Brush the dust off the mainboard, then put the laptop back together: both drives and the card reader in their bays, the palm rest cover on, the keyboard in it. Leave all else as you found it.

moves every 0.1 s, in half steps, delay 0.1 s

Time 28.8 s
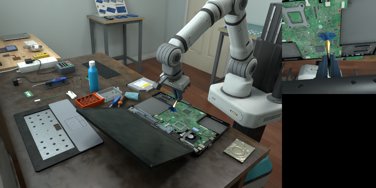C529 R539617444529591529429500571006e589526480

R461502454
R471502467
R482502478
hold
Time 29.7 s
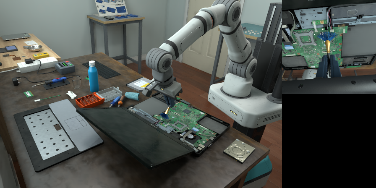C529 R532618436529591529430500571006e583534474

R500508500509500491500
R502510502513500487500
R505510507513500487500
R509510511511500487500
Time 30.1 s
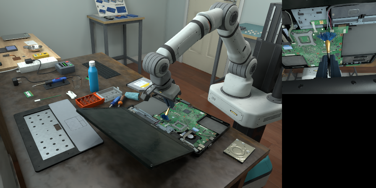C529 R533619436536586535430500571006e579539471

R514506518509500491500
R520504520507500495500
R525502525
R527500527
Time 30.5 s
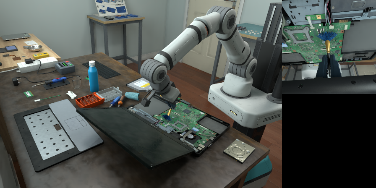C529 R536621440541582540430500571006e580538472

R529498529
R529498529
R531498529
R531498527
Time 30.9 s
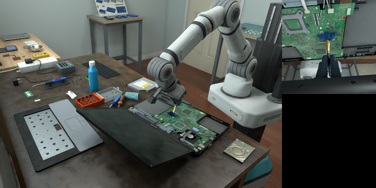C529 R542621446541582540430500571006e584532476

R529498527
R529500527
R529502529
R527502529
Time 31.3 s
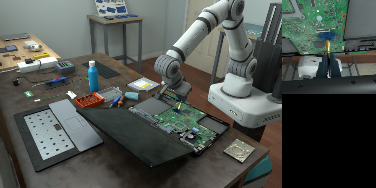C529 R549621452541582540430500571006e589527480

R527500529
R529498529
R529498529
R527500529
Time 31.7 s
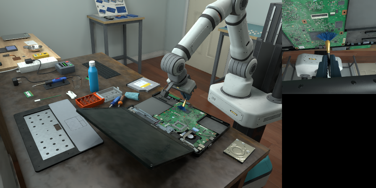C529 R555621458541582540430500571006e593522484

R525500525
R522500520
R514498516
R509500511
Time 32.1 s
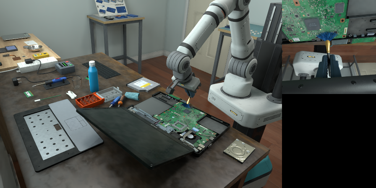C529 R560621464541582540430500571006e596519487

R506500505
hold
hold
hold
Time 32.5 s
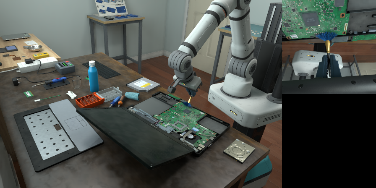C529 R561621465541582540430500571006e597519488

R498500498
R496498498
R493498493
R489500491
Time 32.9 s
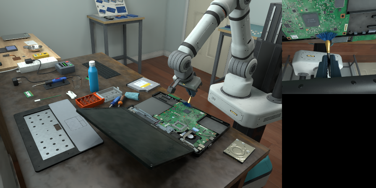C529 R560621464541582540430500571006e596519487

R487502487
R485500486
R486500484
R486500484
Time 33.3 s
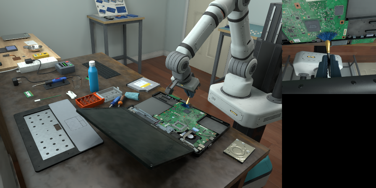C529 R557621461541582540430500571006e594521485

R484500484
R482502482
R482506482
R487506487
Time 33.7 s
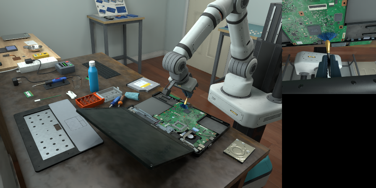C529 R554621458541582541429500571006e592524483

R493498493
R494500495
hold
hold
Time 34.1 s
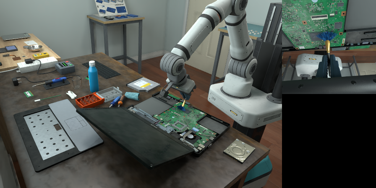C529 R553621456541582540430500571006e591524482

R500498500
hold
hold
hold
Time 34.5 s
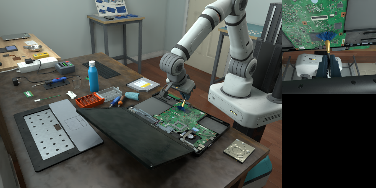C529 R552621456541582540430500571006e591524482

R498500498
R493500493
R487500487
R482502482
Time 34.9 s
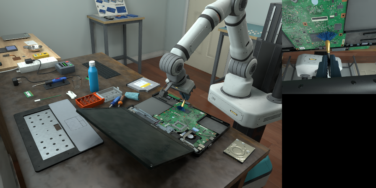C529 R551621455541582540430500571006e590525481

R474502477
R471500473
R471500471
R471502471
